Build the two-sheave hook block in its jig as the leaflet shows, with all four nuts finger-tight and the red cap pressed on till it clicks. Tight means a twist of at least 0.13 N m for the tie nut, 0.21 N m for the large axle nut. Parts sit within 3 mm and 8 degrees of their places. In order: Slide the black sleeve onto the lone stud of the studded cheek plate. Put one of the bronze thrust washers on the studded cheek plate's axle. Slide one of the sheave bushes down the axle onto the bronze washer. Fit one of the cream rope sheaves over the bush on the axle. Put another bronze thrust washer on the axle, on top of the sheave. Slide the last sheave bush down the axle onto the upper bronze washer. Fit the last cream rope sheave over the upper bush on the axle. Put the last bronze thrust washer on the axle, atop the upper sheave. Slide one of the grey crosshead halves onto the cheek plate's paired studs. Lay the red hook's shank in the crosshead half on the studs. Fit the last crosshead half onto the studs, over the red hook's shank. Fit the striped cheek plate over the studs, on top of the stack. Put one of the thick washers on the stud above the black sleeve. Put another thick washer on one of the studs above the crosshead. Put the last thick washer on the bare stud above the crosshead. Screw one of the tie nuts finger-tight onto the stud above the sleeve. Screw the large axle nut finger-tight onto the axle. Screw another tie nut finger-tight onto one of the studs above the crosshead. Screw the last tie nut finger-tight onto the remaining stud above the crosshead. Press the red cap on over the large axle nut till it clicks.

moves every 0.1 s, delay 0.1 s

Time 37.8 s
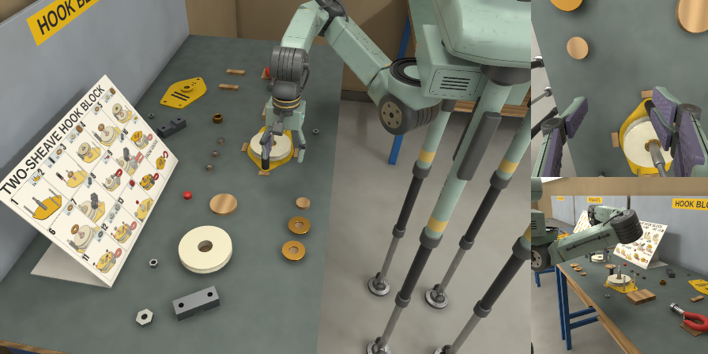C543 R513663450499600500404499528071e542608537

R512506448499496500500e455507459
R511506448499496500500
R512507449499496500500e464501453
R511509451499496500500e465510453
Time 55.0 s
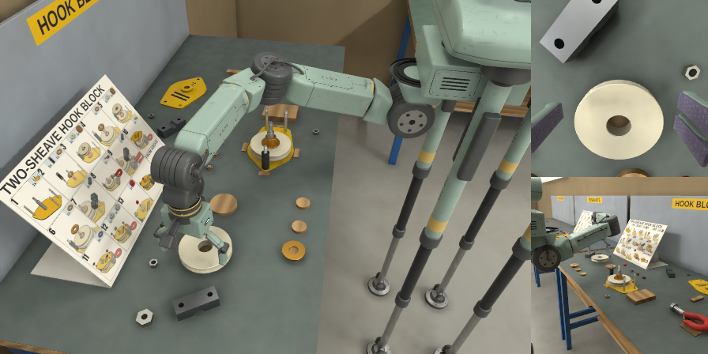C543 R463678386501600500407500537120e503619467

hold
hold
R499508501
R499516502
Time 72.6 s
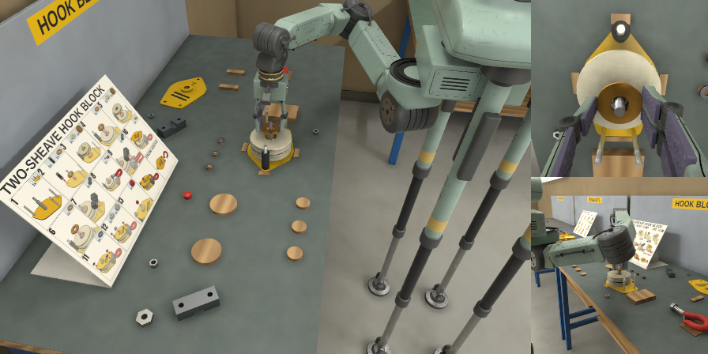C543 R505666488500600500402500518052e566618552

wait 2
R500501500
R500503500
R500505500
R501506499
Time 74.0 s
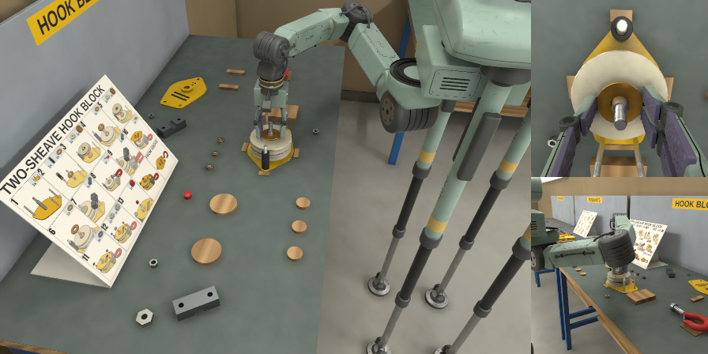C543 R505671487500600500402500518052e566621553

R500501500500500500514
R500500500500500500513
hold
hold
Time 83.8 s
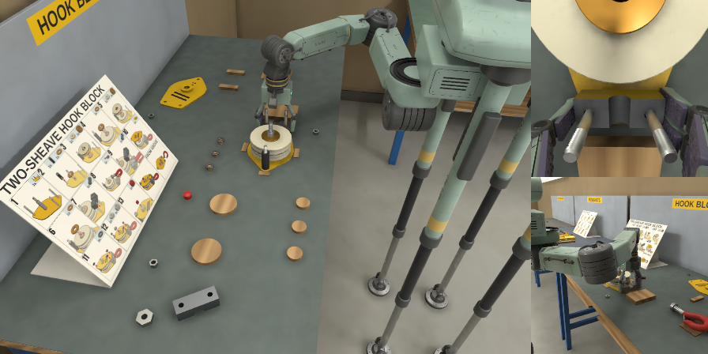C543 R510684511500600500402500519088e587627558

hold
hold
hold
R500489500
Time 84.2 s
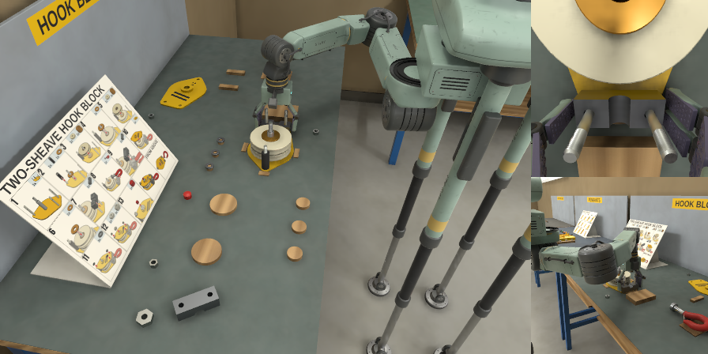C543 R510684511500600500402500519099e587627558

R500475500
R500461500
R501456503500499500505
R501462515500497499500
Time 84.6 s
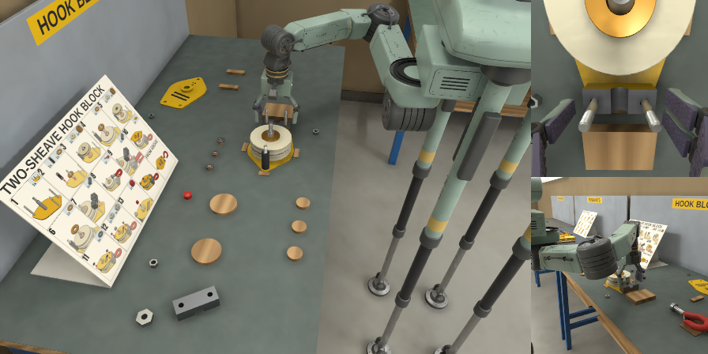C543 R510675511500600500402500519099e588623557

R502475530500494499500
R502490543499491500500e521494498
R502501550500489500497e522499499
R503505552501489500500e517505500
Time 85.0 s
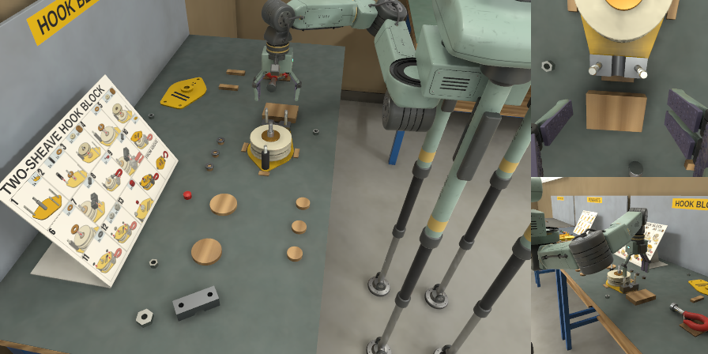C543 R510664523500600499401500510104e593618556

R503506552501488500500e514509501
R503506551500488500500e513497498
R503507552500489500500e510496498
R503506553501489500500
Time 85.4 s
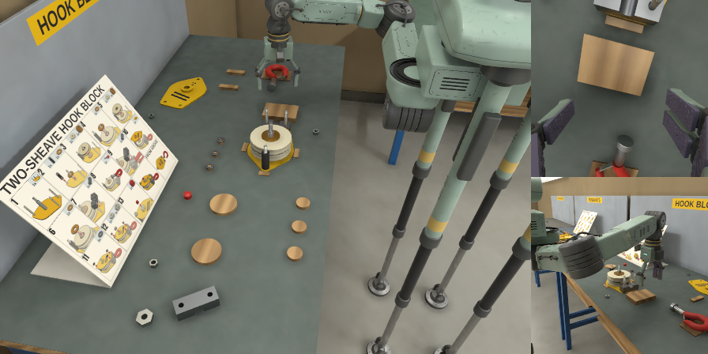C543 R511665542500600499400500495101e600620556

R502507552501489500500
R502507552501489500500
R502506552501488501500
R503506553501488501500
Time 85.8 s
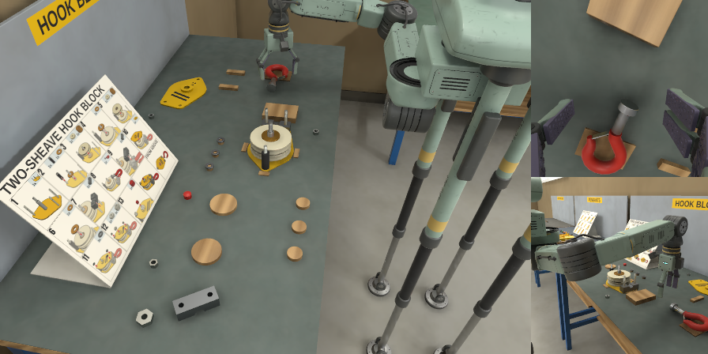C543 R512668567501600499403500477101e600622556

R503507552501489500500
R502508548502490500500
R501510542502491500500
R501514527501494500500
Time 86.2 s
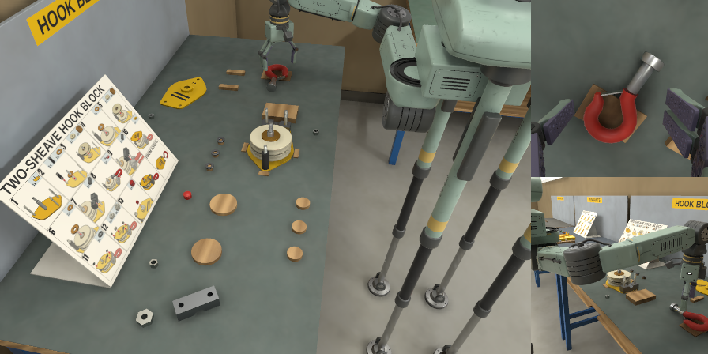C543 R514671589500600499408500461101e596625557

R500516513501497500500
R499512504
hold
hold
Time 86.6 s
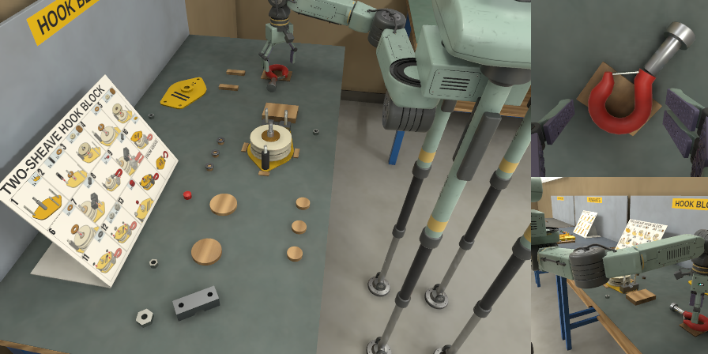C543 R514677596501600499410500456101e594628558

hold
R500509499
R501518497
R501521498
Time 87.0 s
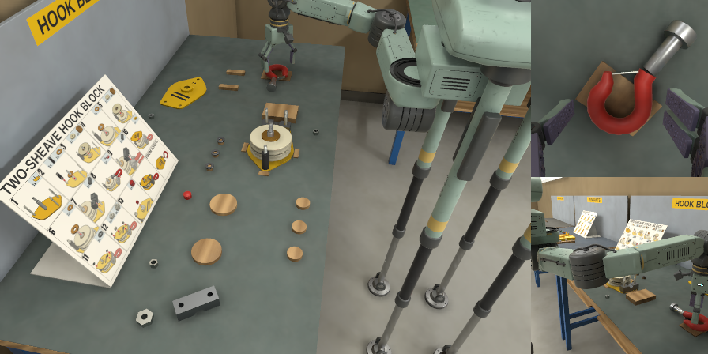C543 R514678596500600500410500456101e594629558

R501517499
R500510500
hold
hold
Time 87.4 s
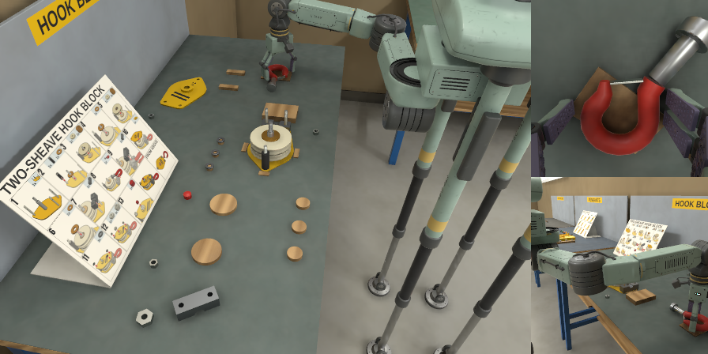C543 R514685595500600500410500456101e596632558

R500500499500500501471
hold
R500500500500500500500
hold
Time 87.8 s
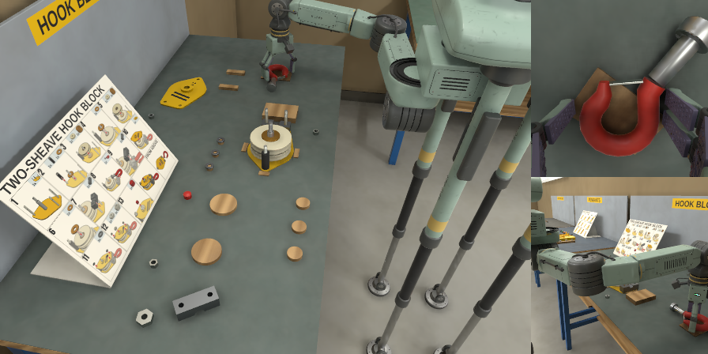C543 R514685595500600500410500456097e596633558

hold
hold
hold
hold
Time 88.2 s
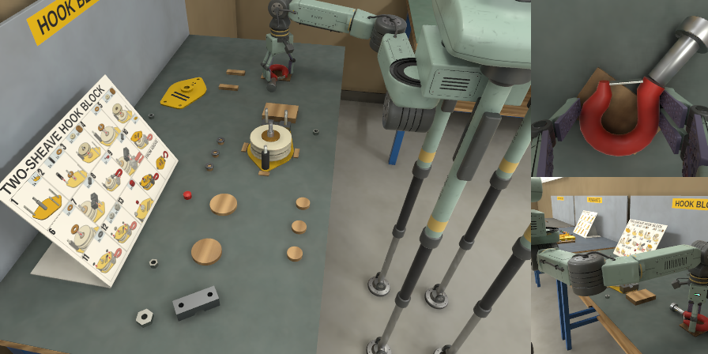C543 R514685595500600500410500456088e596632558

R500489496
R500479489
R500473473
R501473458
R501476450
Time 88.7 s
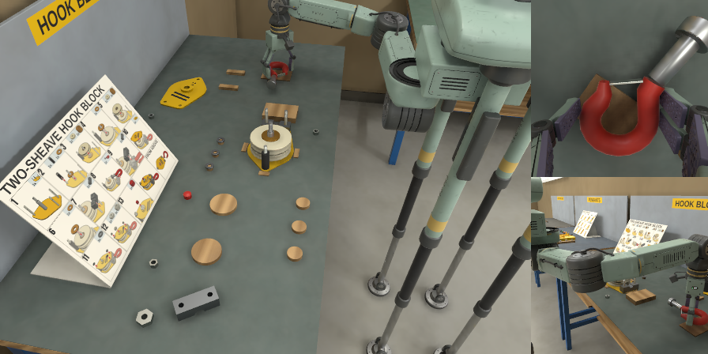C543 R514679590500600500410500456088e598629558

R502480449
R502481448
R501481447
R501481448
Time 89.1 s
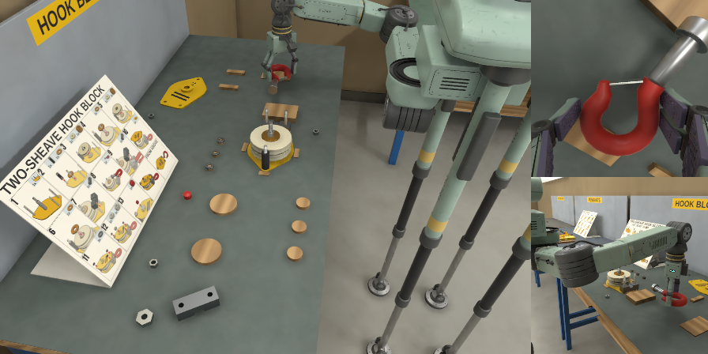C543 R515671568500600501410500456088e603625556

R501481448
R501481448
R501482448
R501488452
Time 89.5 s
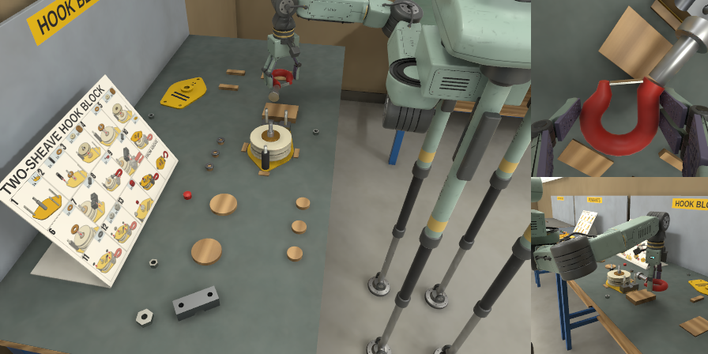C543 R515665547500600500410500456088e604620555

R501497457
R501511474
R500522490
R500524498499500501500
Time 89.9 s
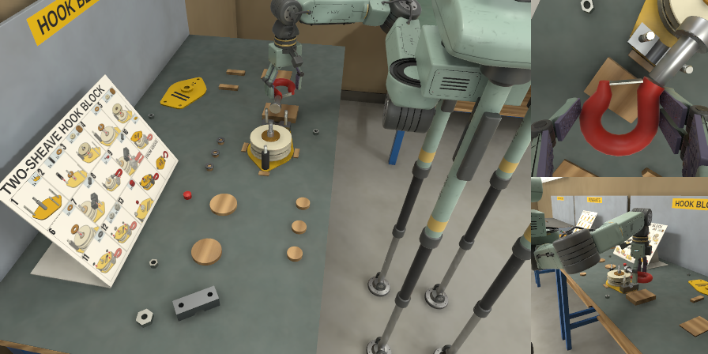C543 R516665530500600501410501456088e601617555

R500518500
R500509500
hold
hold
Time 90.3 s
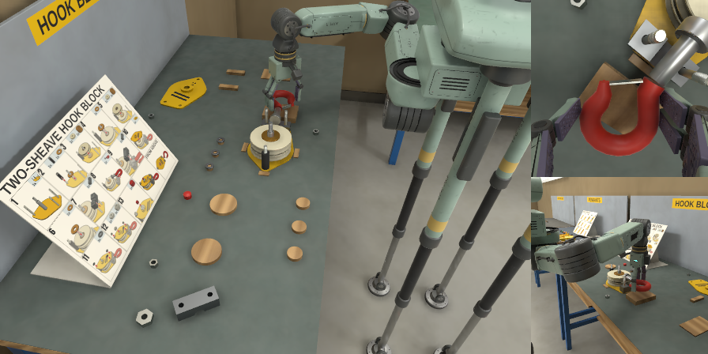C543 R516674529500600500410500456088e602622556

hold
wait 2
R500500500
R500502500
R500503499
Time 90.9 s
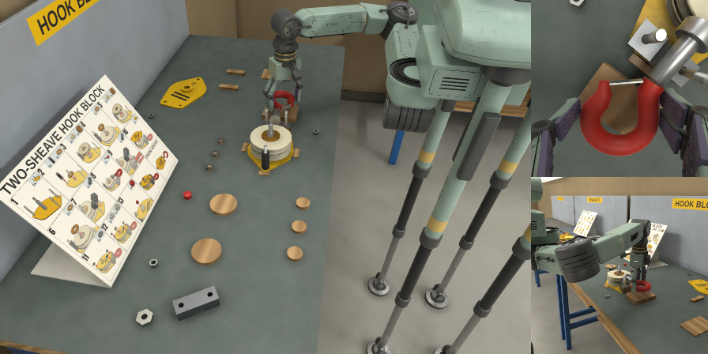C543 R516674529500600500410500456088e602622556

R500503499
R500503500
R500503500
R500503500
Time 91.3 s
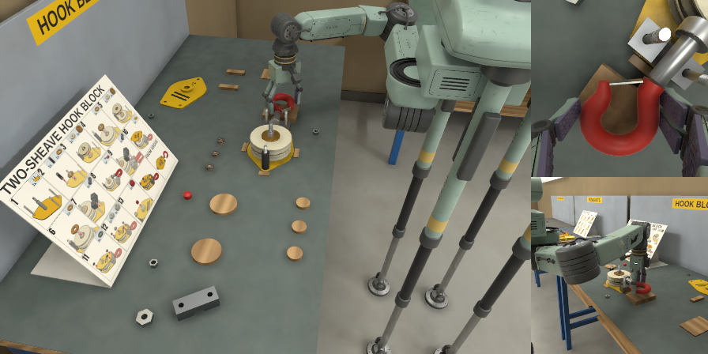C543 R516677529500600500410500456088e602624556

R500503500
R500503500
R500503500
R500503500
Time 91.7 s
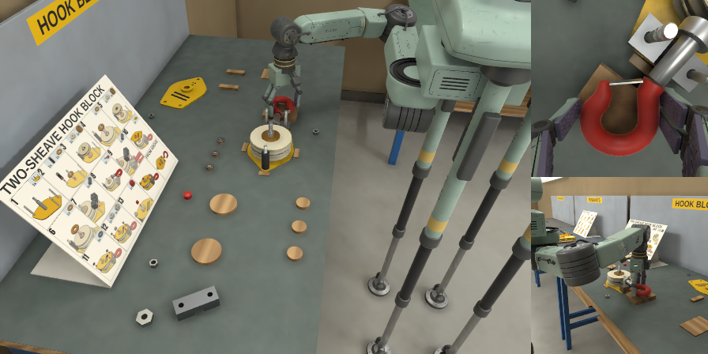C543 R515679529500600500410500456088e602625556

R500502500
R500500499
R500501499500500500514
R500500500500500500511
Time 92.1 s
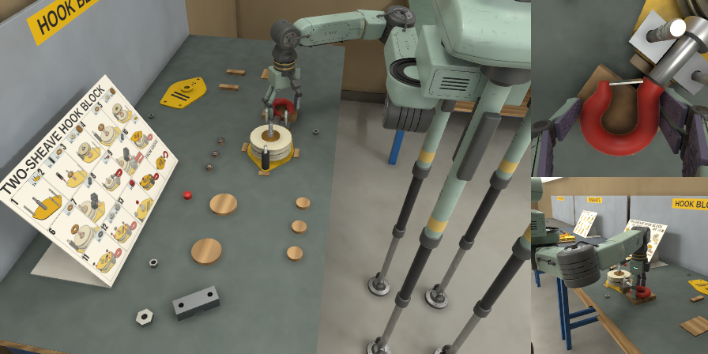C543 R515681529500600500410500456088e602626557

hold
hold
hold
hold
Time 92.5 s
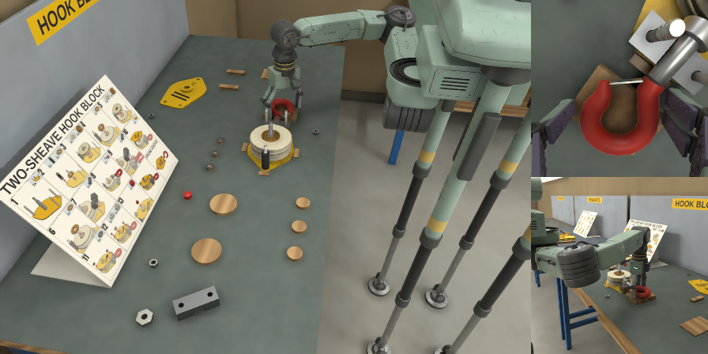C543 R515681529500600500410500456099e601626557

R500488500
R500474499
R499460496
R497454491500500500505
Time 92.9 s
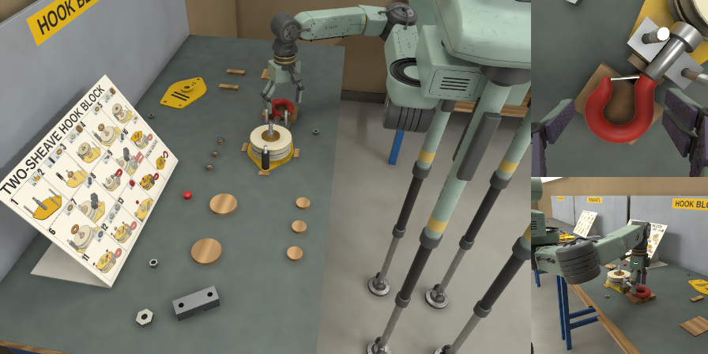C543 R515674529500600500410500456099e601623556

R493461476
R489476461e475477495
R486491452e468480495
R485500448500501500500e463484494
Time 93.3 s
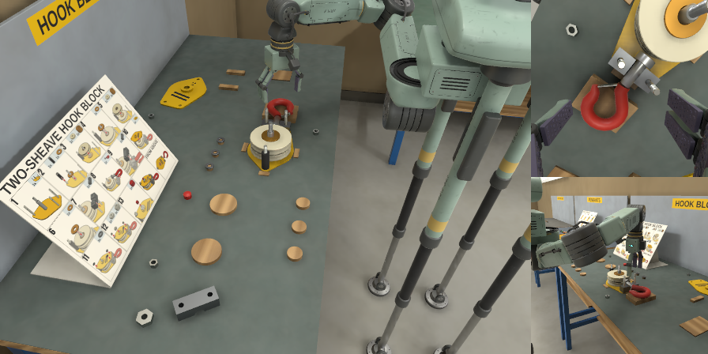C543 R512660517500600500410500456104e595614554

R485504449e461487493
R484505448e457490492
R484505447e450503493
R485505448e450506491
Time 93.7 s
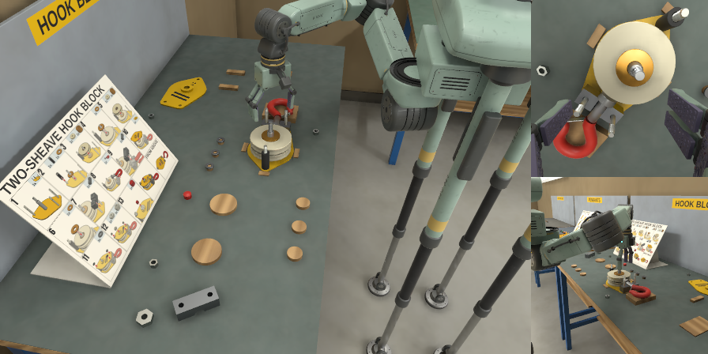C543 R505661495500600501410500457104e578607551

R484504448499501500500e450500485
R484504449e448506483
R485504448e448507479
R484505447e451500473
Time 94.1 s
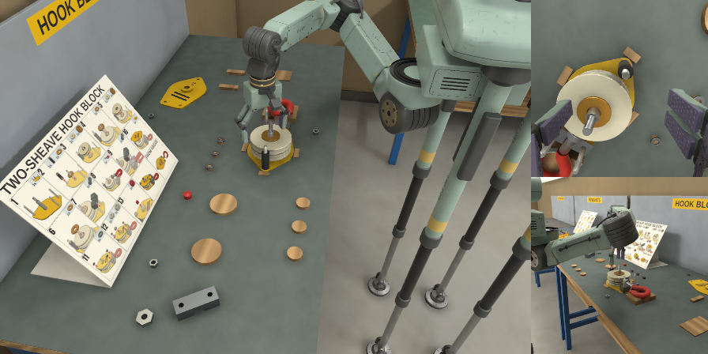C543 R499663472500600500409500458104e556609545

R484504449
R485504448e455502467
R485504448e454512466
R484504448499501501500e458509462
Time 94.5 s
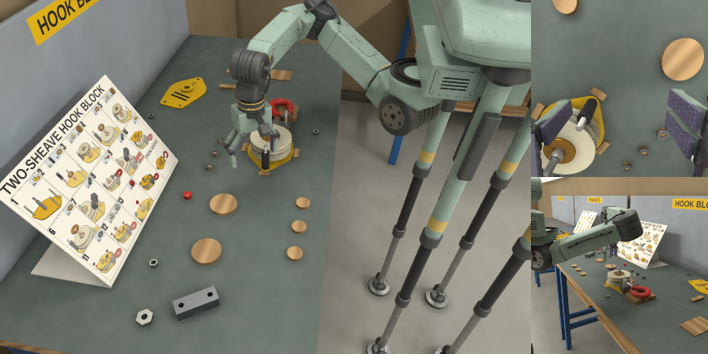C543 R492665451500600500409500458104e536609532

R484504447
R484504448
R484504448
R484504449
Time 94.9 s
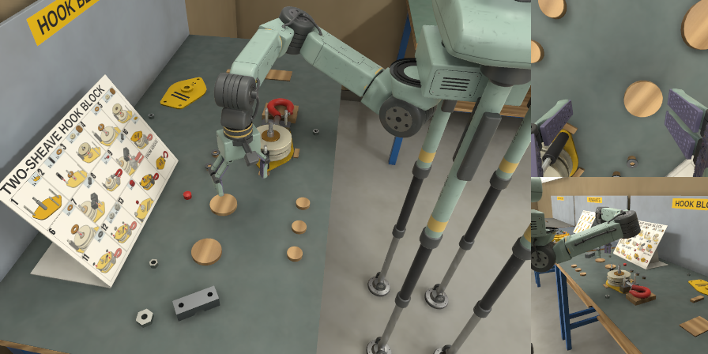C543 R486667428500600500409500458104e519611515

R484504448500501501500
R484504449
R484504448
R484504448
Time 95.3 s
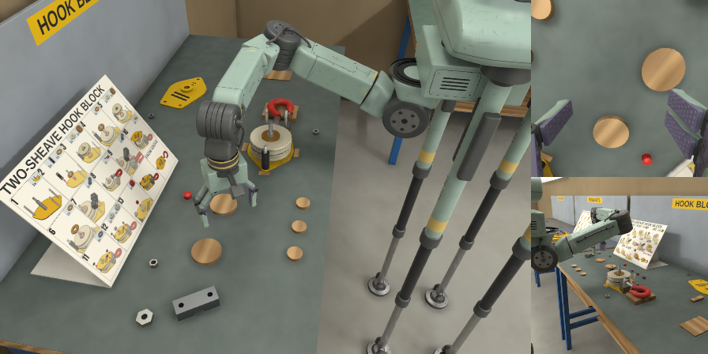C543 R479669406500600501409501459104e509611494

R484504449
R484504448499501501500
R484504448
R484505449
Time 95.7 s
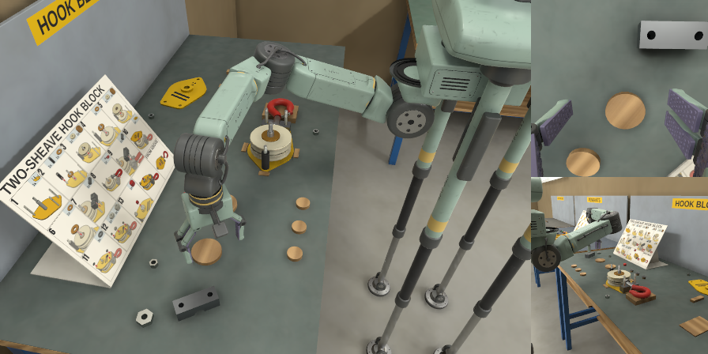C543 R473670384501600501408501460104e504614471

R484506450
R485508455
R489513469
R493516486
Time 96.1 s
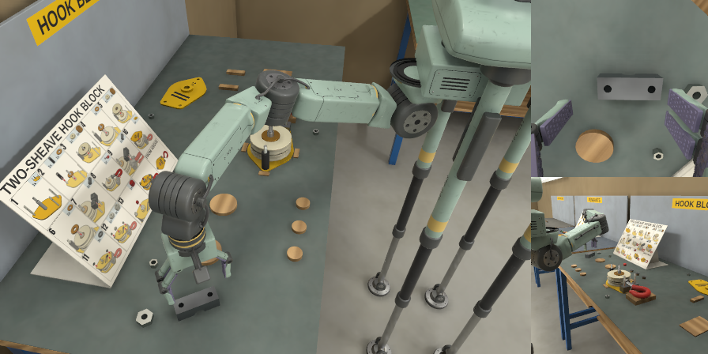C543 R467673363501600500408501460104e506619446

R496511496
hold
hold
hold
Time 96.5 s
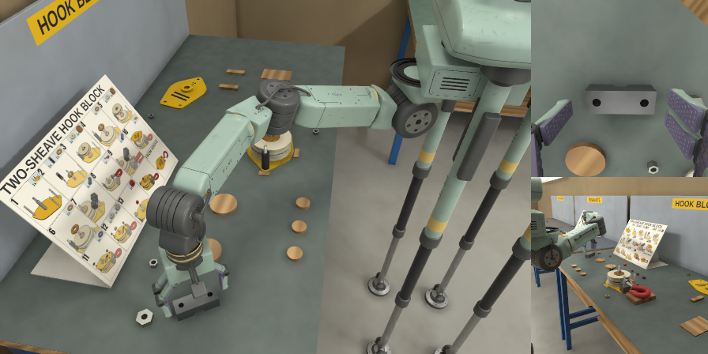C543 R466677361500600500408500460104e506622442

hold
hold
R499500501
hold
hold
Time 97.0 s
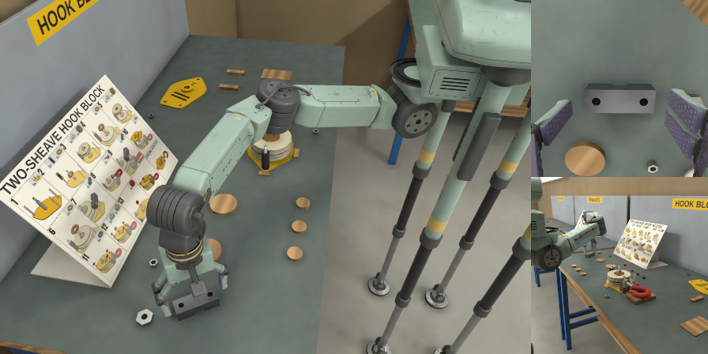C543 R466677362500600500408500460104e506622442

hold
R500509501
R499518501500501500500
R499521501
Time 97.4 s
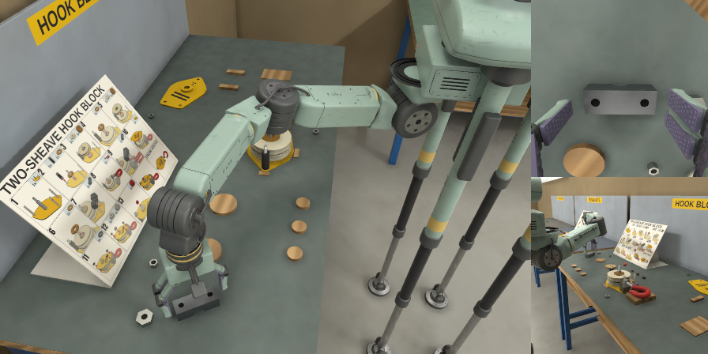C543 R466680362500600500408500460104e506622443

R499518500
R500510500
hold
hold
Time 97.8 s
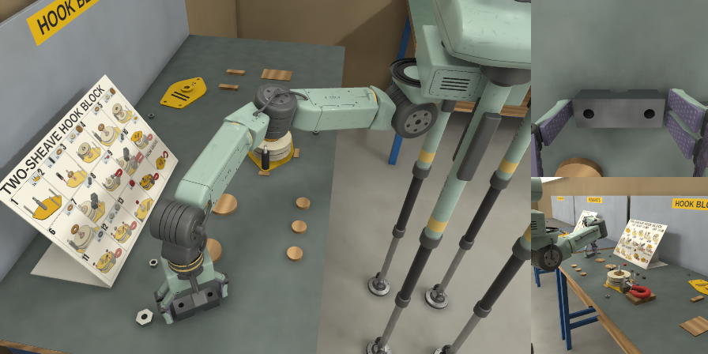C543 R465686362500600500408500461104e505625443

R500500500500500500468
hold
hold
hold
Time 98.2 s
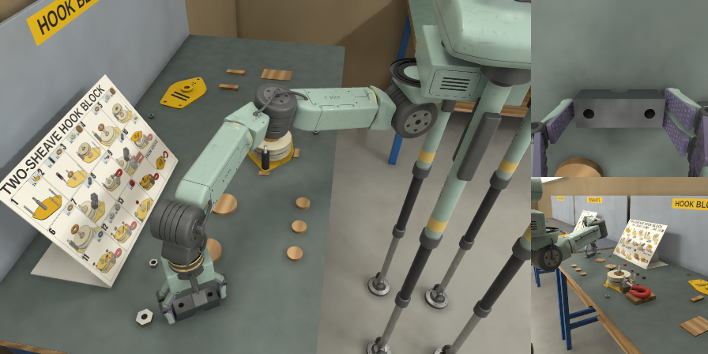C543 R465686362500600500408500461094e505625443

hold
hold
hold
hold
R502489505
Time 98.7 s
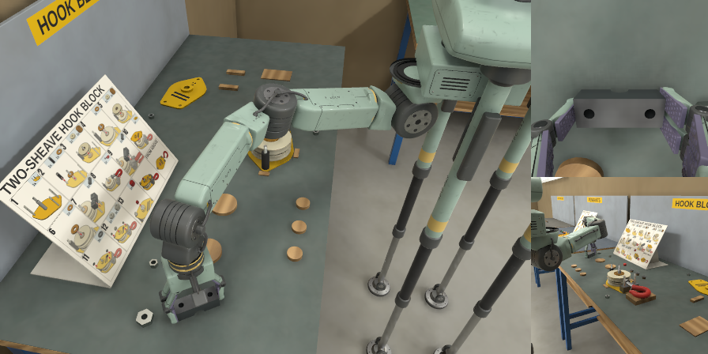C543 R465686362500600500408500461088e505626443

R504479512500501500500
R508475528500504500500
R513479544500505499500
R515484553500506499500
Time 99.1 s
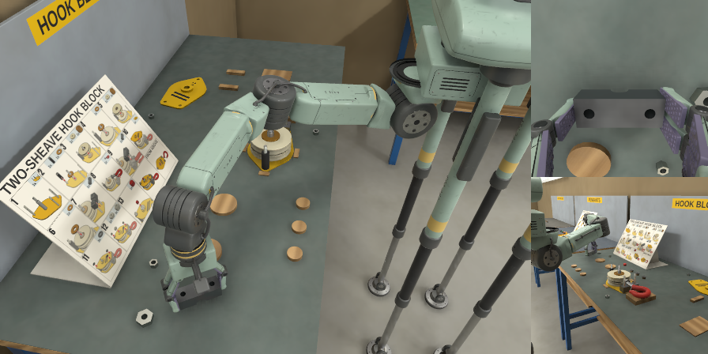C543 R467680367499600500407499463088e504621450

R515486553500506499500
R516487553501506499500
R516487553501506499500
R516487554500506499500
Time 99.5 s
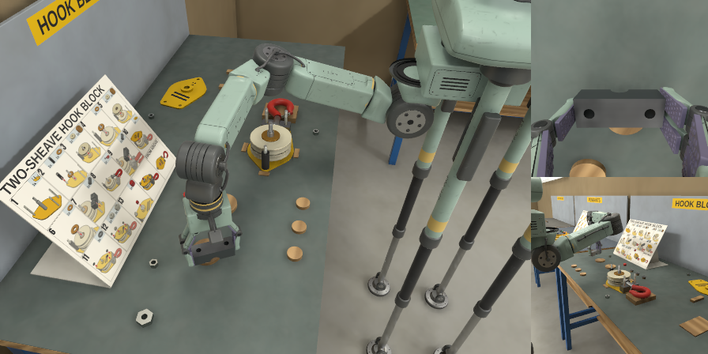C543 R473674390499600500404499471088e504615475

R516487554500506499500
R516487554500506499500
R516487553501506499500e519498549
R516487553501507499500e520507549
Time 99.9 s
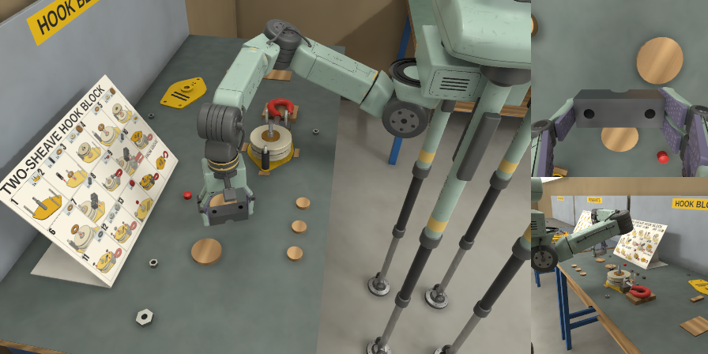C543 R480670412499600499402499479088e511610498

R515487553501506499500e524504547
R515487553500506500500e529500545
R515487552500506500500e532498542
R516488553501506499500
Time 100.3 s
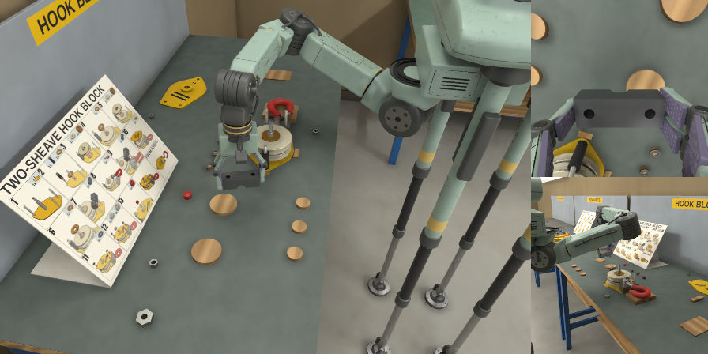C543 R487665435499600500401499488088e521612518

R516488552501506499500
R516488553500506499500
R516487554500506499500
R515487552500506499500e547495529
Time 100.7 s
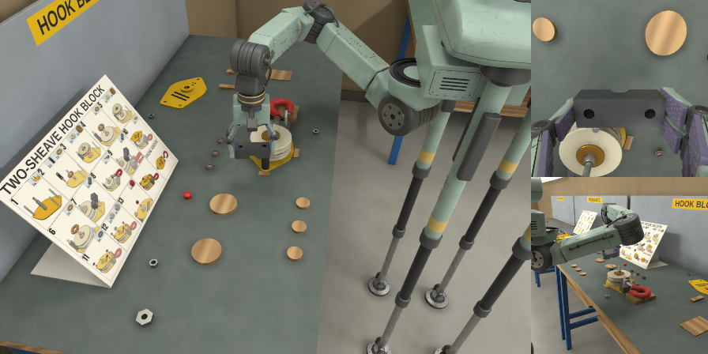C543 R494660457499600500400499498088e538612535

R515487554501506500500e550495527
R516487554500506500500e549501524
R515487554500506500500
R515488553500506499500
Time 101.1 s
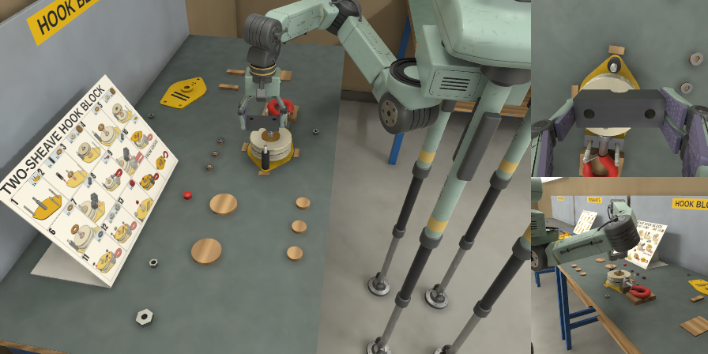C543 R500655480499600500400499506088e558612547

R516488553501507499500e546501513
R515488552501506500500e546498509
R513490547501505500500e543492504
R510499533500504500500e533490500
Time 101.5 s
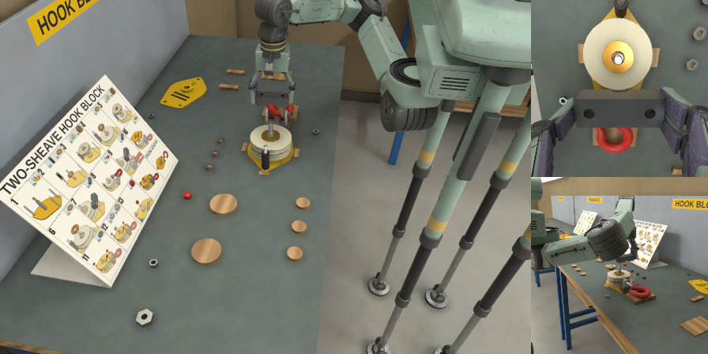C543 R507651502499600500401499515088e577614553

R506508519e520496500
R502508507e507500500
hold
hold
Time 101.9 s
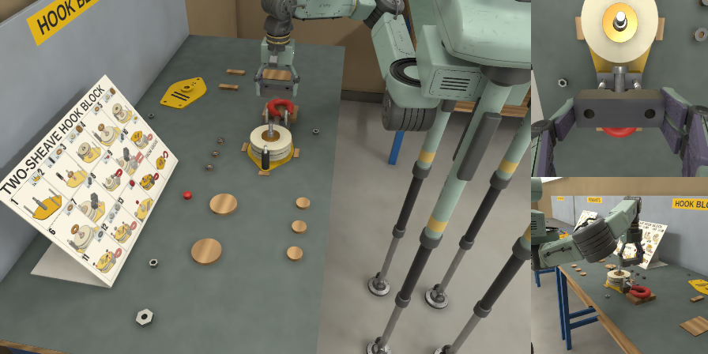C543 R510653512500600500402500518088e587612554

hold
hold
hold
R500509500
R500520500
